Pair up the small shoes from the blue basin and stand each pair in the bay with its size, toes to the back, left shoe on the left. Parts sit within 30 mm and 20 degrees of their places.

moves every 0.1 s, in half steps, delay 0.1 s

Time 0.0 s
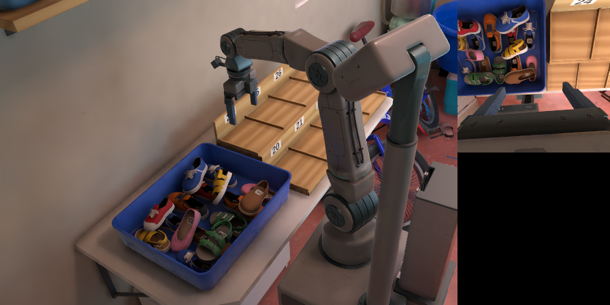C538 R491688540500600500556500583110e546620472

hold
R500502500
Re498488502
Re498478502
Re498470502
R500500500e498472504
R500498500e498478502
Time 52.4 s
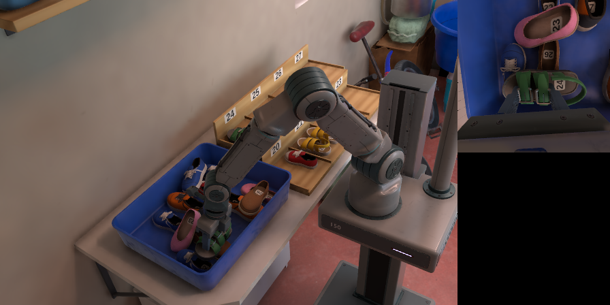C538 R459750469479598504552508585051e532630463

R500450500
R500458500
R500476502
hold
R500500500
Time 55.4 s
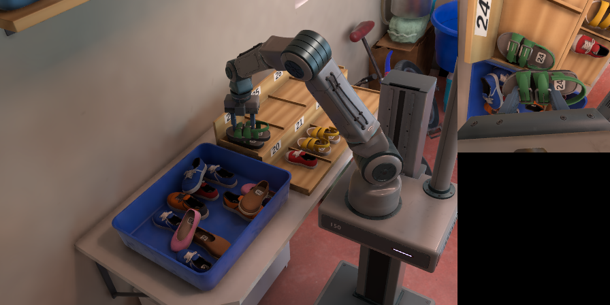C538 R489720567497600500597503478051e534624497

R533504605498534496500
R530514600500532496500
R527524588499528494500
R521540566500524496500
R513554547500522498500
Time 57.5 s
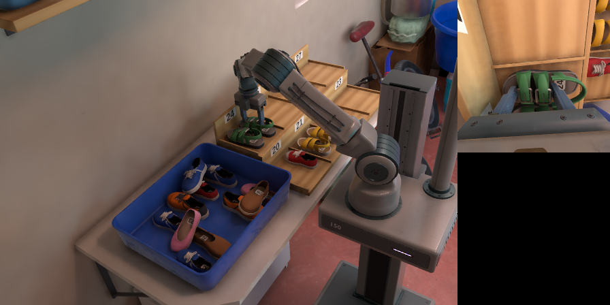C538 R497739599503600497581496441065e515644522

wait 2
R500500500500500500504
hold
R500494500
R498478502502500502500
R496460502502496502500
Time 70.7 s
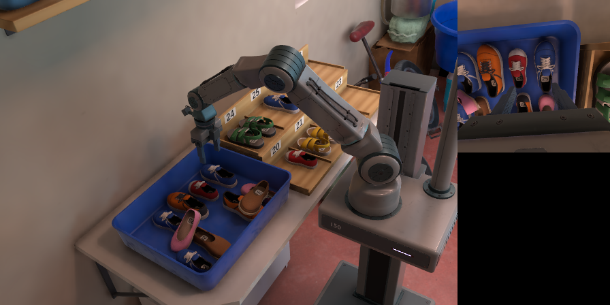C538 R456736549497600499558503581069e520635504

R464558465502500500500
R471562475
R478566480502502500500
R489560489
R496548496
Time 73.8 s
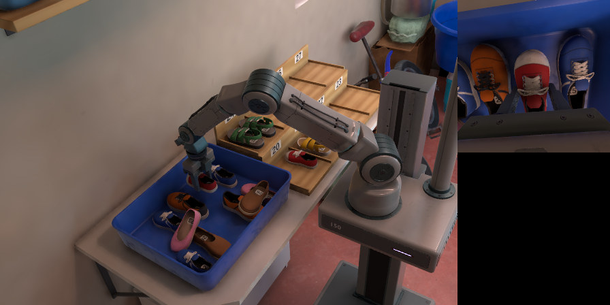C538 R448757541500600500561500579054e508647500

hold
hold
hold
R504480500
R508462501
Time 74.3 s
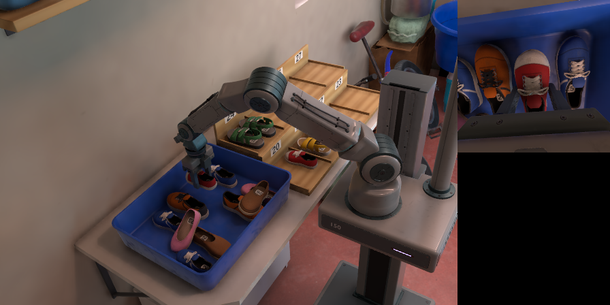C538 R448755541500600500561500579054e508646500

R520446502
R534442503
R551444507500498500500
R567454509
R583464510
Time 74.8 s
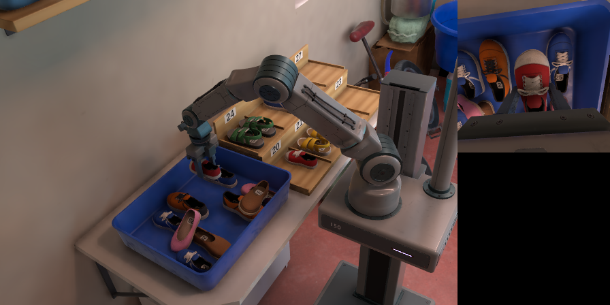C538 R455742541500600500561500579054e517637499

R594472511
R604480512
R608488513
R610496513500498498500
R610498513
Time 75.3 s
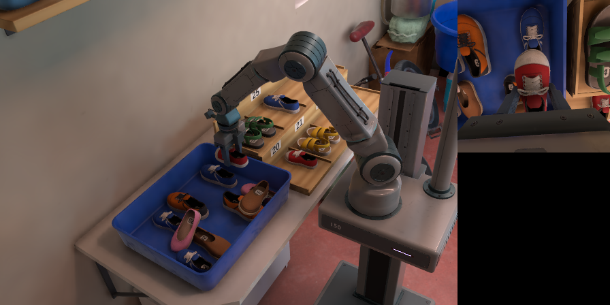C538 R480736545499600500560500580054e534624499

R610500513
R610502513500500500500
R608510513500498500500
R604518512
R592528511
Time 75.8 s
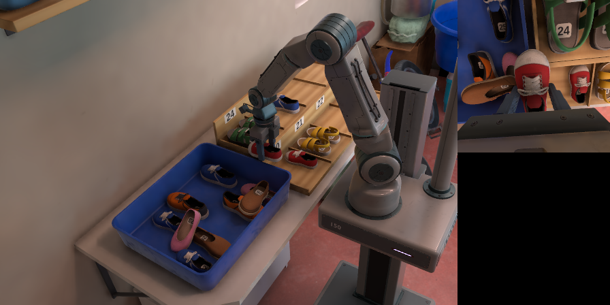C538 R509737548499600500559500581054e551616501

R577538510
R561548510
R545554508
R529564505
R516570502500498500500
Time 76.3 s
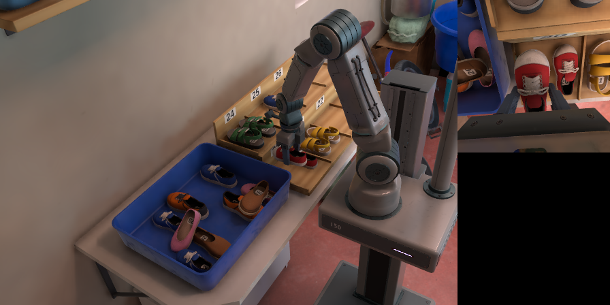C538 R528747550500600500559500581054e552616507

R503568506
R493558509
R489542507
R490528505
R494514503
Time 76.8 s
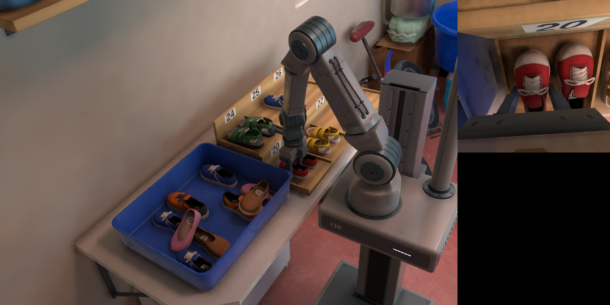C538 R528764552500600500558500581054e540624519

hold
hold
R498502500500500500514
R498502500500500500508
hold
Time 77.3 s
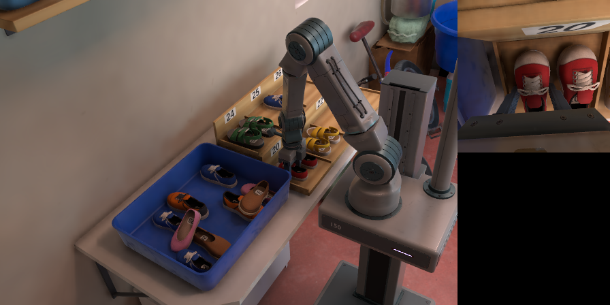C538 R528765552500600500558500581068e539626521

hold
R500496500
R500480500
R500462500
R502440500
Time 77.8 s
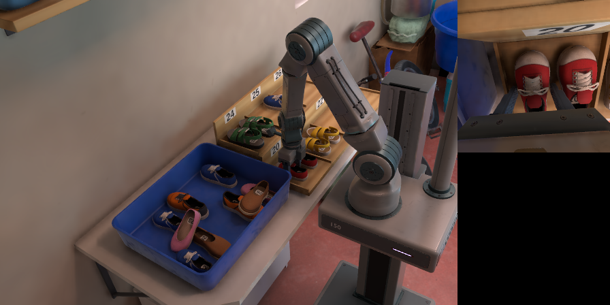C538 R528764553500600500558500581062e540625519

R502428498
R497428494
R491434489500500500462
R480446476
R470458463
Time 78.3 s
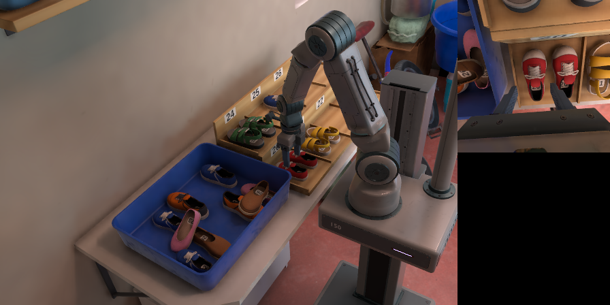C538 R527747551499600500558500581061e552617506

R456470446
R445478433
R438490422
R433498416
R429506415500502498500
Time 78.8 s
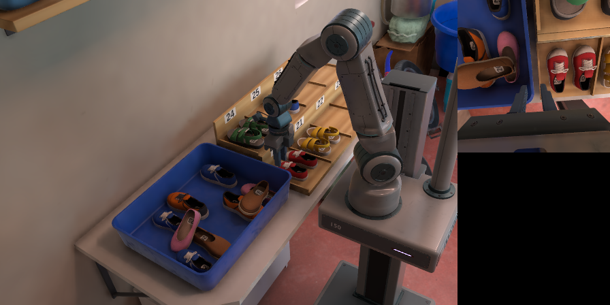C538 R515739537500600501558500581024e558614498

R429512415
R429516415
R431516414500500500500
R431516414502502500500
R429516413
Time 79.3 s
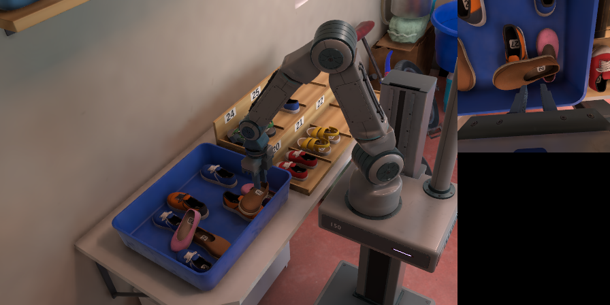C538 R497742514501600501559498581024e548617489

R429516413500502500500
R431516414500502498500
R431516414
R429514415502500498500
R429514415
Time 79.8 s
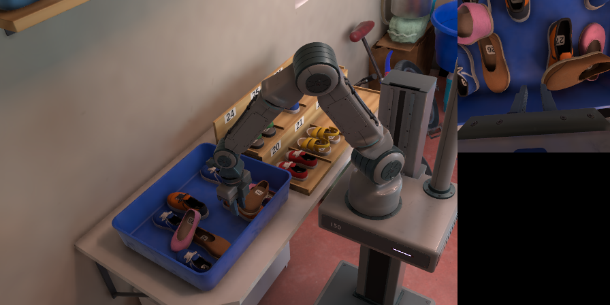C538 R478746491503600502561496579024e536624477

R429514415500502500500
R431516416500502500500
R434516420
R443520429502500500500
R454524442
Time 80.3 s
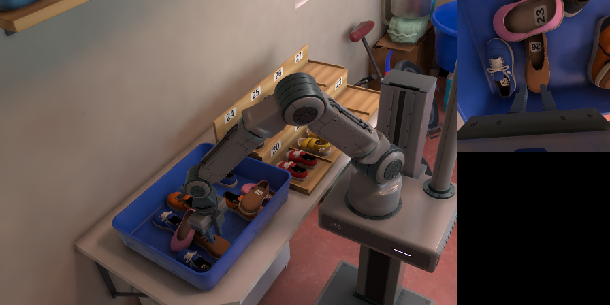C538 R460750469504600504561495579024e525635464

R470528461500502500500
R484526478
R493516491
R498506498
hold
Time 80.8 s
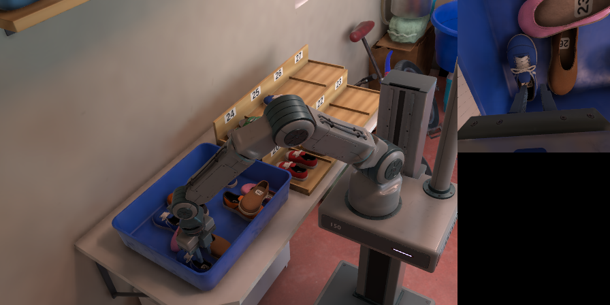C538 R452757460505600504562494578024e519643458

hold
hold
R502518502498498502500
R503536506496498504500
R503538506498498504500
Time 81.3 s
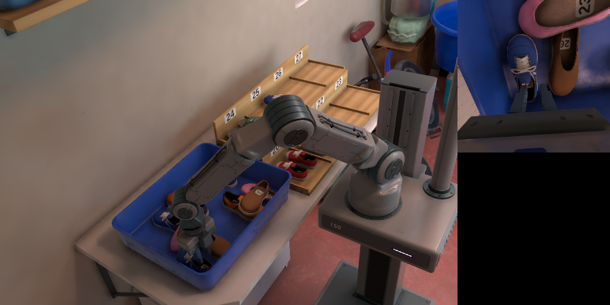C538 R453758460504600504562495578024e519644458

R500526502
R502516498
R500510500
hold
hold
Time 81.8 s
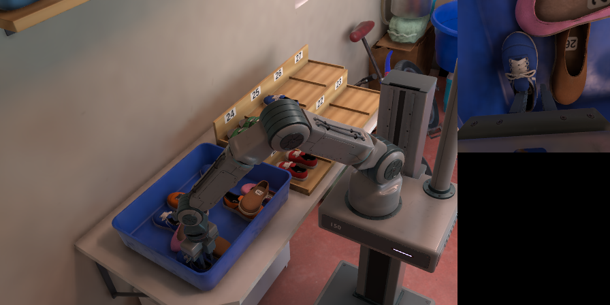C538 R453765460502600503561496579024e516646458

R500500500500500500475
hold
hold
R500500500
R500498500
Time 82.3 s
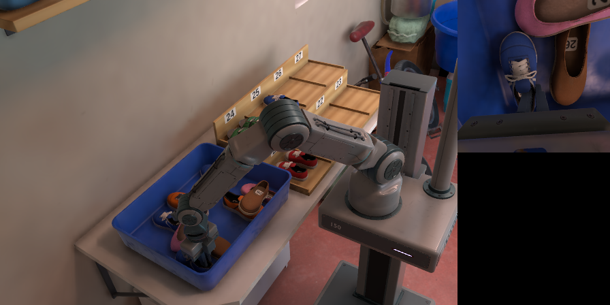C538 R453765461502600503561496579007e516646458

R500486500
R500470500
R502456500
R502448500
R502450500
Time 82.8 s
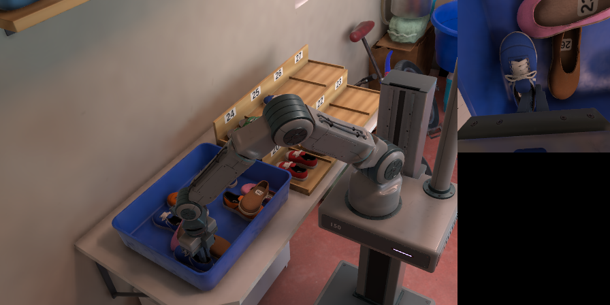C538 R453758461502600503561496579007e519643459

R500458500
R500476500
hold
R500498500
hold
R500496500
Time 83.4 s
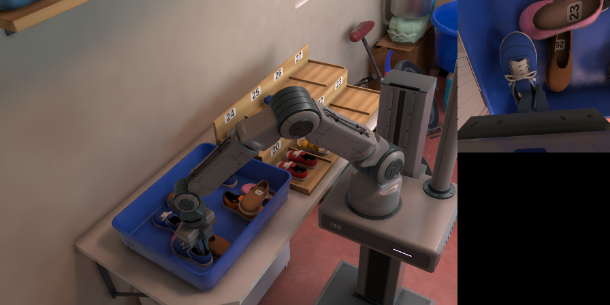C538 R453751460502600503561496579007e522639460

R502482502
R507464507
R518452516
R531448527
R546454542502500498500
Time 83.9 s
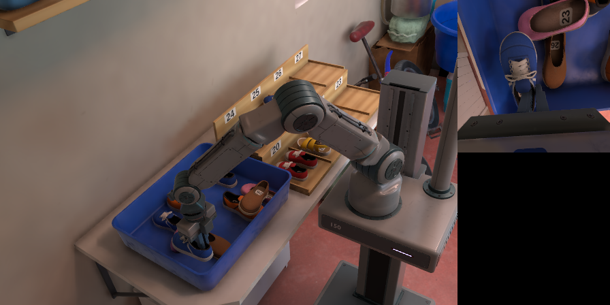C538 R455745462502600503561496579007e526635462

R560464556
R573478567502502498500
R582486576
R589494584502500498500
R593498587
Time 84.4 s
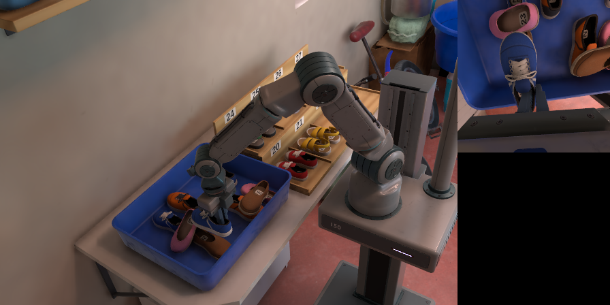C538 R471736477503600504562495578007e539624471

R595500589504500498500
R595498589
R595498589504502498500
R593500589
R591500591502500498500
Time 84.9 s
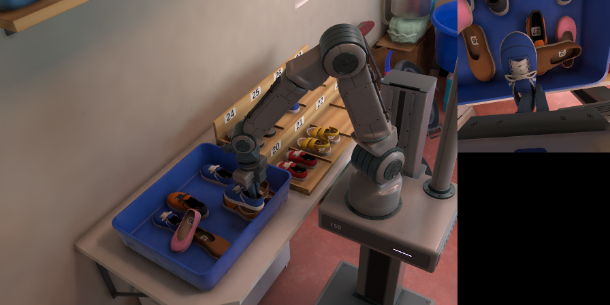C538 R496736500504600506562493578007e554615483

R590500596504500496500
R590498598
R588498596
R586500598504500498500
R584500600
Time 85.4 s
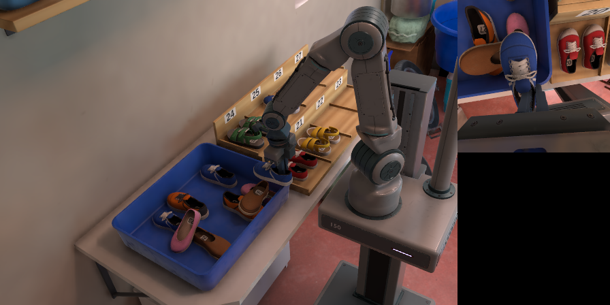C538 R520736525506600507562491578007e568612495

R583500602504502498500
R581500605504502498500
R579500605
R577498605504500496500
R577498609
